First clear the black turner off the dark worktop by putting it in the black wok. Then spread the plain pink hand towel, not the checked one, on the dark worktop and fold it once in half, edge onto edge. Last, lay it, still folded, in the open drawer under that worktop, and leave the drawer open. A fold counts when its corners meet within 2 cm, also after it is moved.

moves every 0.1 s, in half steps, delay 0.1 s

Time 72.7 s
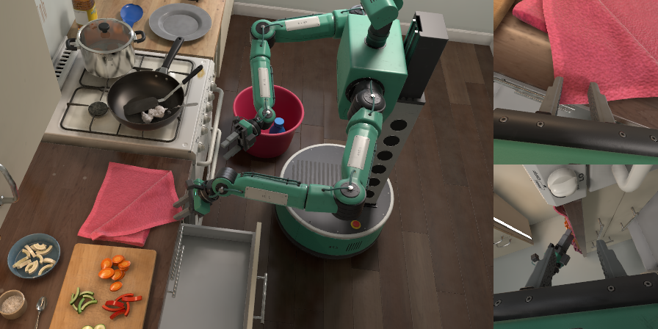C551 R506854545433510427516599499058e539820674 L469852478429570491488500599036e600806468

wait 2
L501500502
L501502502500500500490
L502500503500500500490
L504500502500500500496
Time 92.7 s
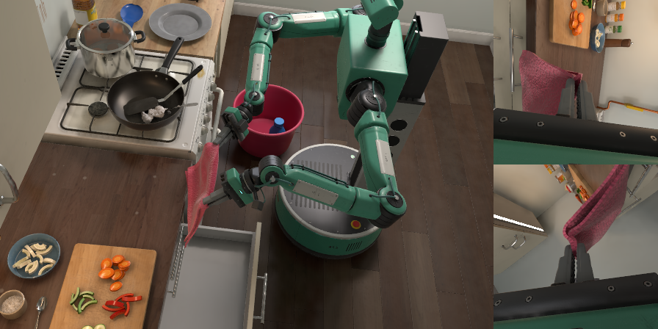C551 R500817521446512416545588484005e542800659 L495808458418554478443419515004e628808464

R557494470480488461500 L557466477496510459500
R536496482488494476500 L535482487498506477500
L514494495
Re502510496 Le502482499
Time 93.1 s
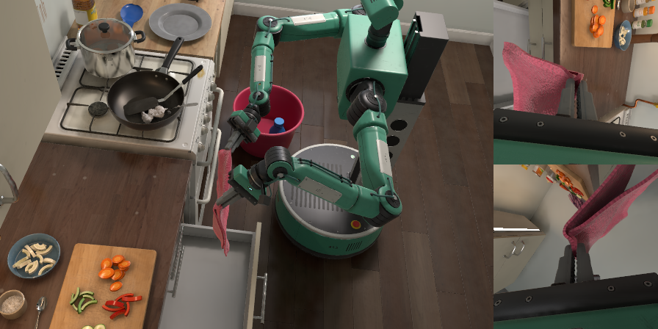C551 R510816516455514412565573478005e543803658 L504803454431570482428434520004e625807464

Le502482499
L501498502499500498500
hold
hold
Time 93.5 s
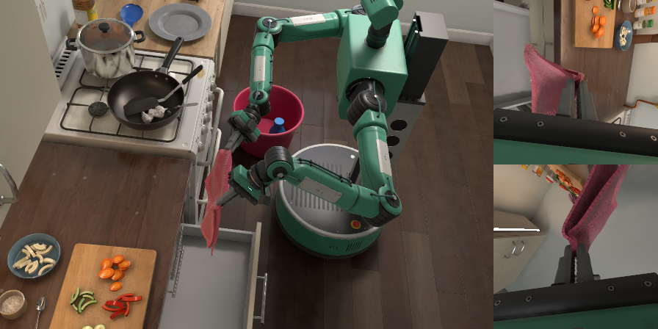C551 R509816516455514412565573479005e543804658 L504803454432571481427435520004e625807464

hold
L502496503
Le507486500
hold
